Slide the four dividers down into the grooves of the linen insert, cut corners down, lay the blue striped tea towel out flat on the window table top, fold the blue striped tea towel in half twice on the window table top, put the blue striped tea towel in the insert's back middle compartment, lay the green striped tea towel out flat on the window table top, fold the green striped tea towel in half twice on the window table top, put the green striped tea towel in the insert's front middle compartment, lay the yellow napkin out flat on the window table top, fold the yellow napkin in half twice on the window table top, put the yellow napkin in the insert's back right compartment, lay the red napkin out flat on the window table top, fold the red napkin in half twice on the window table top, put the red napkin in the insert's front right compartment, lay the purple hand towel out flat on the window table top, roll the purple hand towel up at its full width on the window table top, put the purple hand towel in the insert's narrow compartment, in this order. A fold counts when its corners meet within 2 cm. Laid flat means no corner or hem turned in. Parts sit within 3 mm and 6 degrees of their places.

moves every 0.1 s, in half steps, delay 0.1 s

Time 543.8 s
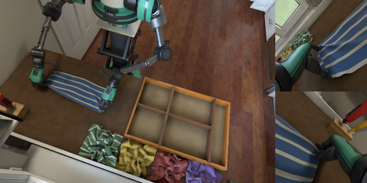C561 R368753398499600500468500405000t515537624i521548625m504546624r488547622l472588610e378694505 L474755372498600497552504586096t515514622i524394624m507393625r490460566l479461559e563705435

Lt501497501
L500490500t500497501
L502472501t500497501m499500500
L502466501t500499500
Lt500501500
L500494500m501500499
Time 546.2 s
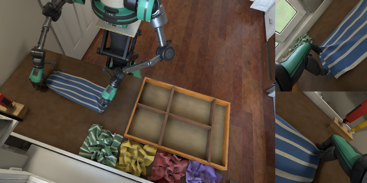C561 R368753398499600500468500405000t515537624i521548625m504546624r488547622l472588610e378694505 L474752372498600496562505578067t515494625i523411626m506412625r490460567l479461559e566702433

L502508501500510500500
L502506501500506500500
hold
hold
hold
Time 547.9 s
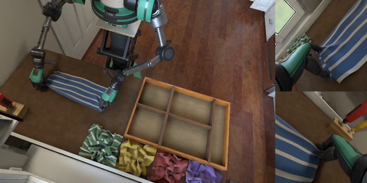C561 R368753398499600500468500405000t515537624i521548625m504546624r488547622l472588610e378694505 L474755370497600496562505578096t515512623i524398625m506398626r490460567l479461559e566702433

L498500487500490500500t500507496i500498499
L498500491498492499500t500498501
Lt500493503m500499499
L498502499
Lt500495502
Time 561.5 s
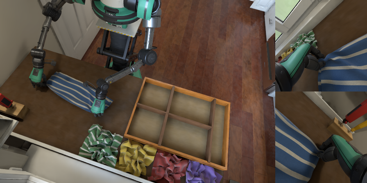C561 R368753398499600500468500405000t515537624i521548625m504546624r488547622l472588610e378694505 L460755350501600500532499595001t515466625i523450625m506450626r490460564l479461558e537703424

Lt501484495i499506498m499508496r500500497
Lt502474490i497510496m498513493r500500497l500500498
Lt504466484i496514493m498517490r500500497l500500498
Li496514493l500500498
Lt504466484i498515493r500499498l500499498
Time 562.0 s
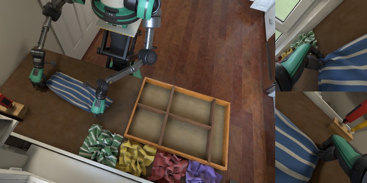C561 R368753398499600500468500405000t515537624i521548625m504546624r488547622l472588610e378694505 L460754350501600500532500595000t515464625i521450625m507451626r490460560l479460554e537703424

Li501516493r500499498l500499498
Lm498517490
L502504501502500501500r500499499l500499499
hold
Lr499499499
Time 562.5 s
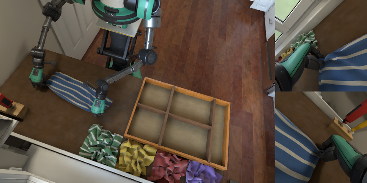C561 R368753398499600500468500405000t515537624i521548625m504546624r488547622l472588610e378694505 L460754350500600501532499595000t515464625i522450625m507451626r490459557l478459551e537703424

Lr499499499
Lr500499499
R500498500 L501502502
R499490502 L501494504
R501480504 L504480507
R502468507 L505464512
R502458507 L506454516498500499500
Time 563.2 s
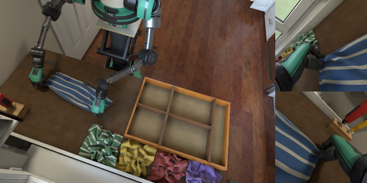C561 R368751398499600500468500405000t515537624i521548625m504546624r488547622l472588610e378693506 L461753351500600501532499595000t515464625i522450625m507452626r490457556l478458551e538703424

R504448509498498499500 L509446521498498499500
R507442512 L509442526
R506442516 L510440530
R505444520 L513442535500500500500
R504446522 L514444539
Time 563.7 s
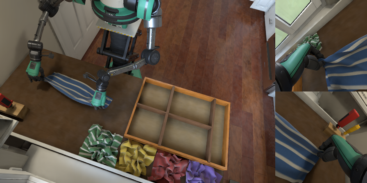C561 R369738401499600499469499405000t515537624i521548625m504546624r488547622l472588610e374688510 L463739357500600500531500595000t515464625i522450625m507452626r490457556l478458551e543703425

R505444520 L513448541
R507448519 L513448543
R507450521 L515448544
R506452523 L516450546e521496500
R507454527 L517454549
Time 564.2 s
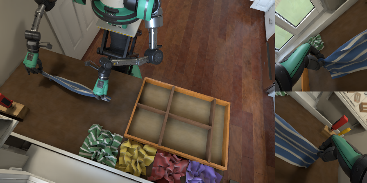C561 R371724406499600499469499405000t515537624i521548625m504546624r488547622l472588610e370680515 L466725367500600499531501595000t515464625i522450625m507452626r490457556l478458551e548704427

R511460534 L518462553
R513466543 L520470555
R517476551 L519480559
R520486555 L520486562
R519494559 L521494564
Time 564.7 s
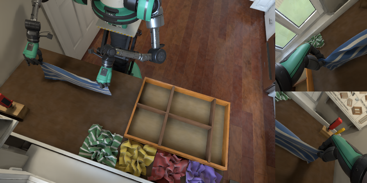C561 R374715417499600499469499405000t515537624i521548625m504546624r488547622l472588610e368670527 L472716383500600499531501595000t515464625i522450625m507452626r490457556l478458551e554705430

R518496561 L523496565
R518498561 L523496565
R518500561 L524496563
R515500556 L520496555
R514500547 L516498546
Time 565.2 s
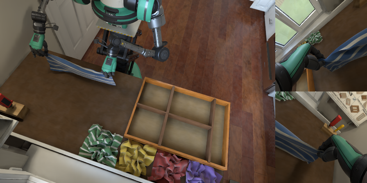C561 R379714433499600499469498405000t515537624i521548625m504546624r488547622l472588610e380679542 L478715399500600499531501595000t515464625i522450625m507452626r490457556l478458551e560707437

R509500534 L511500534
R506500524 L508500523
L503498511
R501500504 L501500504
hold
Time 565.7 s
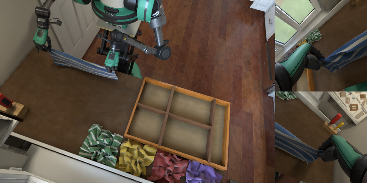C561 R381714440499600499469499405000t515537624i521548625m504546624r488547622l472588610e385681547 L480715406500600500531500595000t515464625i522450625m507452626r490457556l478458551e562707439

hold
hold
hold
hold
hold
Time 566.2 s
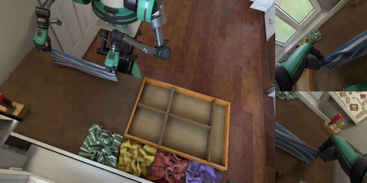C561 R381714440499600499469499405000t515537624i521548625m504546624r488547622l472588610e385681547 L480715406500600500531500595000t515464625i522450625m507452626r490457556l478458551e562707439

hold
hold
hold
hold
hold
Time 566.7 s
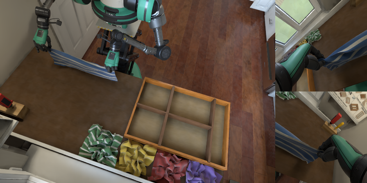C561 R381714440499600499469499405000t515537624i521548625m504546624r488547622l472588610e385681547 L480715406500600500531500595000t515464625i522450625m507452626r490457556l478458551e562707439

hold
hold
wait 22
R501506496 L499510498
R502514494 L497520495e512496501
R499526489 L496532491e515496504
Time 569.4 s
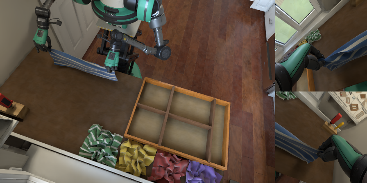C561 R381714439499600499469499405000t515537624i521548625m504546624r488547622l472588610e385681547 L480716406500600500531500595000t515464625i522450625m507452626r490457556l478458551e562707440

R496532484 L495536488e515498506
R494538477 L495544482e512500508
R490540470 L493546473
R486542461 L489544464
R485540456 L488538461
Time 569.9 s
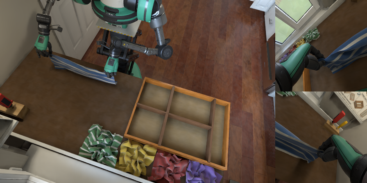C561 R380723435500600500469499405000t515537624i521548625m504546624r488547622l472588610e382681543 L478726402501600500531500595000t515464625i522450625m507452626r490457556l478458551e565707441

R485538456 L489534459
R487536459 L489534459
R487538457 L487534459
R488538455 L486534461
R488540455 L486534461
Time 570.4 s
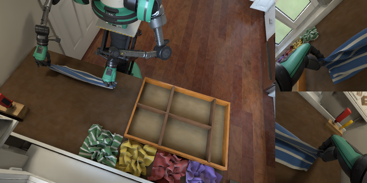C561 R376733423500600500469500405000t515537624i521548625m504546624r488547622l472588610e376682532 L475735391501600500531500595000t515464625i522450625m507452626r490457556l478458551e563707439

R488540455 L486536461
R488540455 L484534460
R487538457 L484532460
R487538457 L485532458
R487536457 L484530460
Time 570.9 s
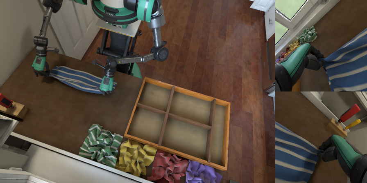C561 R373744412500600500469500405000t515537624i521548625m504546624r488547622l472588610e377690520 L471745381501600500531500595000t515464625i522450625m507452626r490457556l478458551e557708437

R488532461 L487528465
R490526470 L488524470
R492518477 L492518477
R496512484 L496512484
R498506491
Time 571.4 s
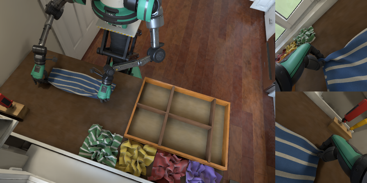C561 R370752402500600500469499405000t515537624i521548625m504546624r488547622l472588610e381696510 L468752372500600500531500595000t515464625i522450625m507452626r490457556l478458551e552708434

hold
L500500500
R499498502
hold
hold
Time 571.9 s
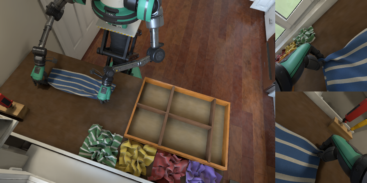C561 R370752402499600499469499405000t515537624i521548625m504546624r488547622l472588610e381696510 L468752371500600500531500595000t515464625i522450625m507452626r490457556l478458551e552708434

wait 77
Rt504529486i497483492m501494496r500501500 Lt504467485i497515493m498515491
Rt502515493i499496497m500505499r499507501 Lt502482493i500503498m499502496r500501502l500501501
Rt500493499i500517502m500519501r498521501l501492501 Lt500504499i501485501m500483500r500502506l501502505
Rt500481501i500526501m500523502r499529502l501490500 Lt499518500i500478501m500477500l501503506
Rt500476502i499522500m501524501r500517500l500495499 Lt499522500i500476499m500475500l500501506
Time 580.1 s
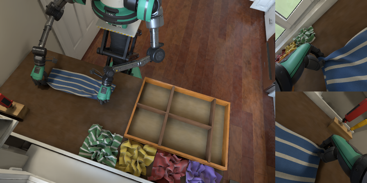C561 R370752402499600499469499405017t515531623i522563626m503563625r486567623l473580612e381696510 L468752371500600500531500595016t516468624i525438626m506437625r490459561l479461555e552708434

Rt500486501i499514499m501513500r501505499l500499498 Lt499515500i499485499m500486500r500500502
Ri499505499r501504498 Li499494500r500500502l500500502
R500500500i500502500m500501500 Lt500501500r500500502
Lr500500502
Rr500501500 Lr500500502
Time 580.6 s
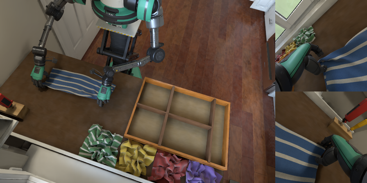C561 R369753402499600499469499405044t515517624i521576625m504576625r488577622l472579610e381696510 L468752371500600500531500595045t515483624i524424626m506424625r490460564l478461559e552708434

R501498498 L501498498r500500502
R497494495 L500492494
R496490491 L501488490
R495484488 L498482491
R496478486 L498480491e502492486
R494474484 L498476491
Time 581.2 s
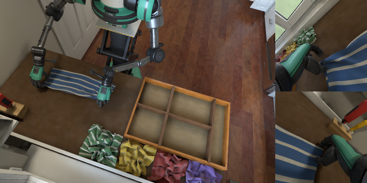C561 R369751400500600499469499405045t515517624i521577626m504576625r488577622l472579610e380696508 L468750370500600500531500595044t515483624i524424626m506424625r490460566l479461559e551707433

R494474484 L498476491
R496472486 L498476493
R496474486 L498476493
R494474486 L496476493
R496476486 L496480493
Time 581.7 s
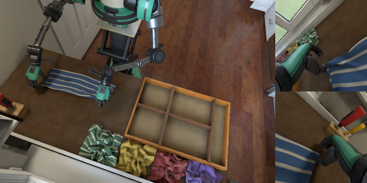C561 R367744396499600499469499405044t515517624i521577626m504576625r488577622l472579610e379695505 L467744367500600500531500595044t515483624i524424626m506424625r490460566l479461559e551706430

R497480489 L498484493
R500488492 L499488496
R499494496
hold
hold
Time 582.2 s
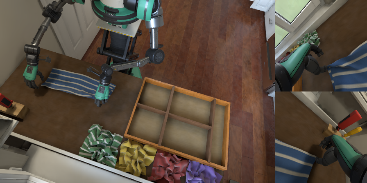C561 R367740393500600499469499405044t515517624i521577626m504576625r488577622l472579610e379694502 L466741366500600500531500595044t515483624i524424626m506424625r490460566l479461559e550705429

hold
hold
L505500505500498500500t500501501i500499500m500499500
L509502513500496500500t500506501i500493500m500493500
L515502521500492500500t500510500i500489500m500489500
L518502526500490500500
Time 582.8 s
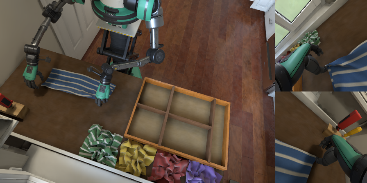C561 R367740393499600499469499405044t515517624i521577626m504576625r488577622l472579610e379694502 L467741368500600500530500596052t515487625i524419626m506419625r490460566l479461559e550705429

L520502531500488500500
L522502533500486500500m500499500
L524504534500484500500
L524504534500484500500
L521504535500486500500
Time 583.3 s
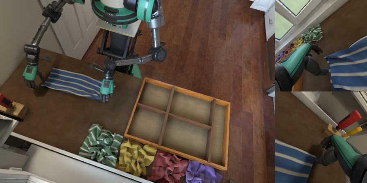C561 R367740393500600499469499405044t515517624i521577626m504576625r488577622l472579610e379694502 L473742376500600499517501598065t515493624i524413626m506413625r490460566l479461559e554708435

L519502535501486498500
L518508532501488498500
L516516532500490500500
L511526526e517502515
L507530521
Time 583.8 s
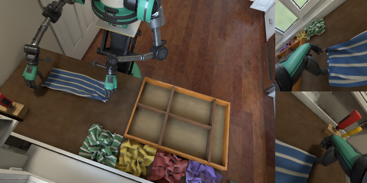C561 R367740393500600499469499405044t515517624i521577626m504576625r488577622l472579610e379694502 L478744384500600499507501600066t515493624i524413626m506413625r490460566l479461559e558710441

L502530513
L500528506
L499520502
L500514500
L498508499
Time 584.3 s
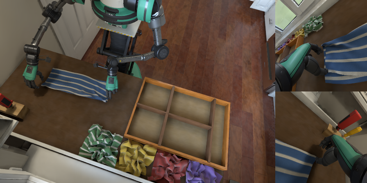C561 R367740393499600499469499405044t515517624i521577626m504576625r488577622l472579610e379694502 L478751386500600499507501600066t515493624i524413626m506413625r490460566l479461559e560710444

hold
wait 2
L499502498
L495508495502498499500
L491510493
L491508495
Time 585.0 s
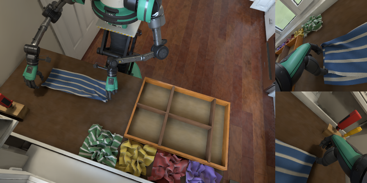C561 R367740394499600499469499405044t515517624i521577626m504576625r488577622l472579610e379694502 L478753386500600500506500600066t515493624i524413626m506413625r490460566l479461559e559711444

hold
L498502499
hold
hold
hold
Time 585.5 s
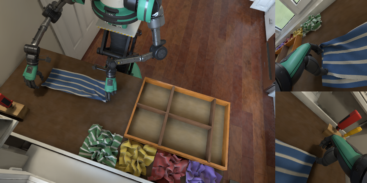C561 R367740393499600499469499405044t515517624i521577626m504576625r488577622l472579610e379694502 L477754385501600500506500600066t515493624i524413626m506413625r490460566l479461559e557711443

L500502500
L502504501
L502506501
L500506500
L500506500
hold
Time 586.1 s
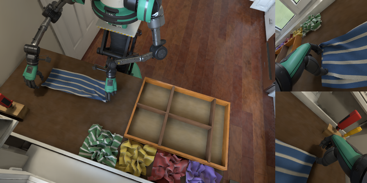C561 R367740394499600499469499405044t515517624i521577626m504576625r488577622l472579610e379694502 L477755385500600500506500600066t515494624i524413626m506413625r490460566l479461559e557711443

hold
L503506503500504500500t500506500i500494499m500495500
L508508509500514500500t501513500i500486499m500489500
L511508513500520500500t501519498i500481498m500485500
L513508518500522500500t501522495i500489499m500486500
L513506518498518499500t500517494i500497500
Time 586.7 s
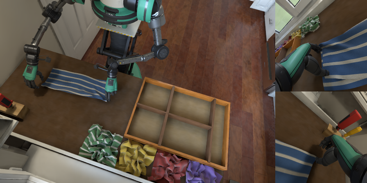C561 R367740394500600499469499405044t515517624i521577626m504576625r488577622l472579610e379694502 L477755386500600500514500599089t516504624i524399625m506402626r490460566l479461559e561710444

L513506514498516499500t500509496i500499500m500494500
L509504507500510500500t499497502
L505504504500506500500t499492504
L501504502t500493503
Lt499495502m500501500
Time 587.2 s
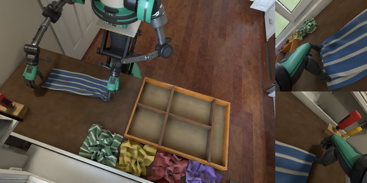C561 R367740393500600499469499405044t515517624i521577626m504576625r488577622l472579610e379694502 L480755389500600498525502597096t516517621i524394624m506392625r490460566l479461559e567708445

Lt499495502m500502500
Lt499494502
Lm500502500
L500496500t500494502m500502501
L502486501t500494502m501502501
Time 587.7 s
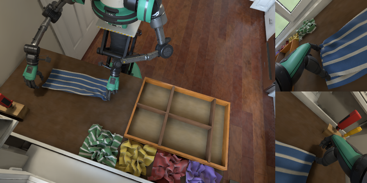C561 R367740394499600499469499405044t515517624i521577626m504576625r488577622l472579610e379694502 L479755389500600498526501597096t515514622i524394624m506393625r490460566l479461559e566708444

L502478499m500501500
L502472501t500499500
L500476500t500503499
hold
hold
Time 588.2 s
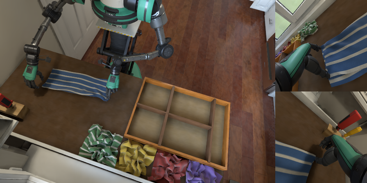C561 R367740393499600499469499405044t515517624i521577626m504576625r488577622l472579610e379694502 L480750389500600498525502597096t515511623i524394624m506394625r490460566l479461559e567707444

hold
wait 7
L502498509t500493501i500507501m500504500
L501498517500502500500t500487501i500513501m500509500
L503498526t500485501i500515501m500512500
L501500532500504500500t500488500i500512500m500512500
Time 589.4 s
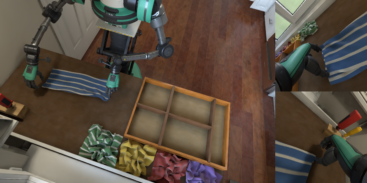C561 R367740393499600499469499405044t515517624i521577626m504576625r488577622l472579610e379694502 L480750391500600498526502596084t515502624i524405625m506401625r490460566l479461559e567707444

L503500534500504500500t500488500i500512500m500512500
L502500536500506500500t500486500i500512500m500512500
L505498535t500487500i500512500m500512500
L503500532500504500500t500496500i500505500m500512500
L503510526500504500500t500498500i500504500m500505500
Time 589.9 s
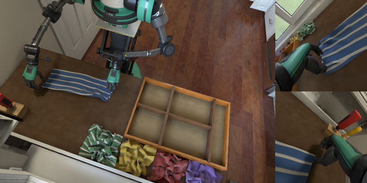C561 R367740393500600499469499405044t515517624i521577626m504576625r488577622l472579610e379694502 L481750400500600498530502595044t515482624i524424625m506421625r490460566l479461559e571707448

L501520517t500502500i500501500
L500522508t500494499i500505499m500502499r500500499
L499516502t500499500i500501500m500502500r499500500
L500508500t500496500i500502500m500502500
Lt501489498i500506499m500505499r500500498l500499498
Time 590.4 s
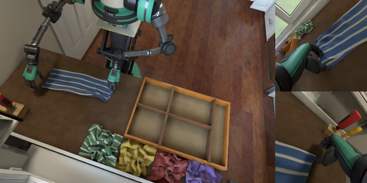C561 R367740393499600499469499405044t515517624i521577626m504576625r488577622l472579610e379694502 L481754403500600498531502595038t515480624i524428625m506426625r490460566l479461559e572707450

Lt500500501i500499500m500501500r501500500l500500501
Lt500503501m500499501
hold
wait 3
L500502500
hold
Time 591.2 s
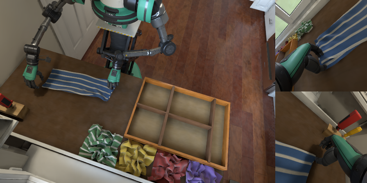C561 R367740393499600499469499405044t515517624i521577626m504576625r488577622l472579610e379694502 L481754403500600498531502595037t515479625i524427625m506427626r491460566l478461560e572707451

L500504500
hold
L500502500
Lt500501499
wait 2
Lt500497500i500502500m501503500
L501502504t500491500i500508500m500508500
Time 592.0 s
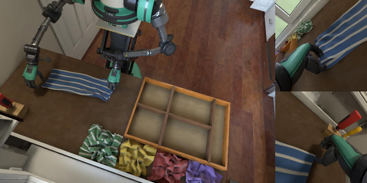C561 R367740394499600499469499405044t515517624i521577626m504576625r488577622l472579610e379694502 L481755403500600498531502595038t515480624i524427625m506427625r491460566l478461560e572707451

L502502509t500489500i500511500m500511500
L503502511t500499500i500501500m500501500
L506504510t500495499i500502499m500503499r499500499l501500498
L506504510t501491498i499504499m500505499r499500497
L504502509m500506499l501500497
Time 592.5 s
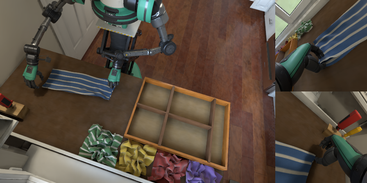C561 R367740394499600499469499405044t515517624i521577626m504576625r488577622l472579610e379694502 L481755405499600498531502595020t515470624i524434625m506435625r490460565l479461559e573707452

L502502507r500500497
Lt500497499i500503499m500502499r500500497l501500497
Lt500498500
Lm500502500r500500497l500500498
Lt500498500i500502500l500500498
